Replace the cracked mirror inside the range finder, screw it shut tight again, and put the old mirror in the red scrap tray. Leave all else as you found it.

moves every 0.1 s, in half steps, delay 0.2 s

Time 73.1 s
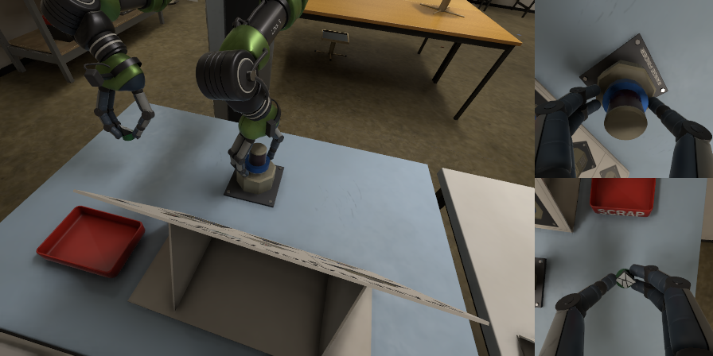C549 R430594361498592461400500507017t500482645i512516646m488516646e439542466 L501606355501600499565500576064t500541645i512460646m488460646e520518416

L503498503501364503500
L503498503501364503500
L500498504500364504500
L500498504498364504500
L500498504498364504500
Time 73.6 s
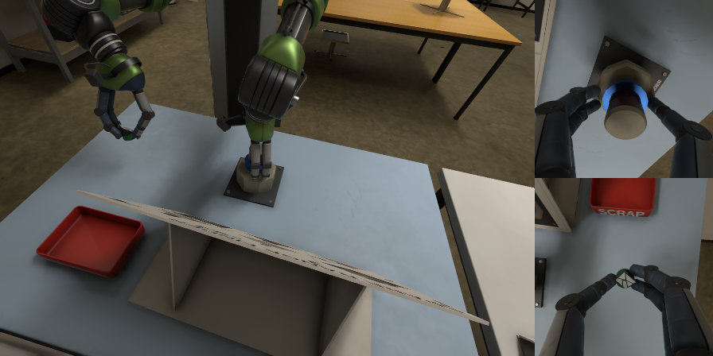C549 R430594361498592461400500507017t500482645i512516646m488516646e439542466 L501606355502600500468501595064t500541645i512460646m488460646e528521417

L501498503498364504500
L501498503498364504500
L499498502498364504500
L499498502497364503500
L499498502497364501500
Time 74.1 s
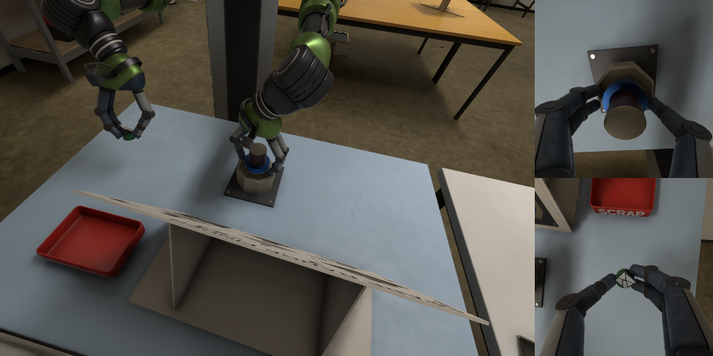C549 R430594361498592461400500507017t500482645i512516646m488516646e439542466 L501606355501600501402501522064t500541645i512460646m488460646e536533434

L499498502497368501500
L499498502497380503500
L500498500495396502500
L500498500496420500500
L498498499496442500500
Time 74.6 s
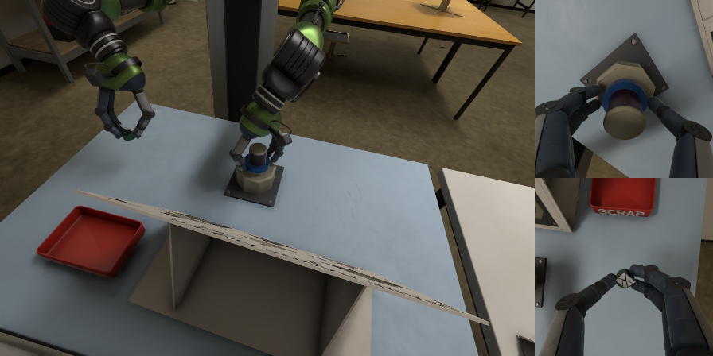C549 R430594361498592461400500507017t500482645i512516646m488516646e439542466 L501606355500600501426501433064t500541645i512460646m488460646e538539449

L497498501498466499500
L499498502498484499500
hold
hold
hold
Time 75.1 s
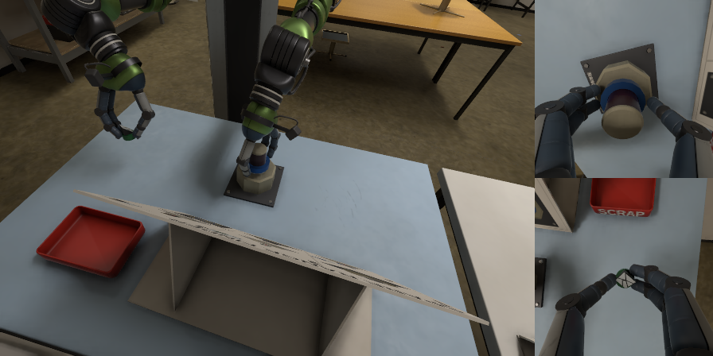C549 R430594361498592461400500507017t500482645i512516646m488516646e439542466 L501606355500600500447500415064t500541645i512460646m488460646e537539452

Lt500495500i500505500m500505500
L501500503500502500500
L501500503500504500500t500495500i500505500m500505500
L501498503500506500500t500495500i500505500m500505500
L502498501500512500500t500500501i500505500m500505500
L502498501500520500500i500501500m500501500
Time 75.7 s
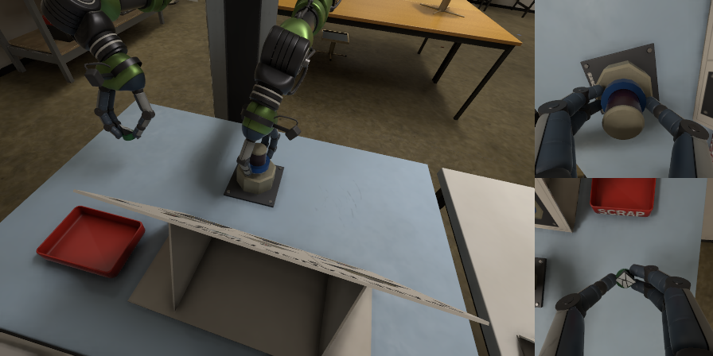C549 R430594361498592461400500507017t500482645i512516646m488516646e439542466 L501606355500600500445500416054t500536645i512465646m488465647e537539452

L501498503500536500500t500493499i500504499m500505499
L502498501500554500500t500485496i500509498m500509498
L502500501500576500500t500480495i500513498m500513498
L502498501500596500500
L502498501502614501500i500514498m500514498
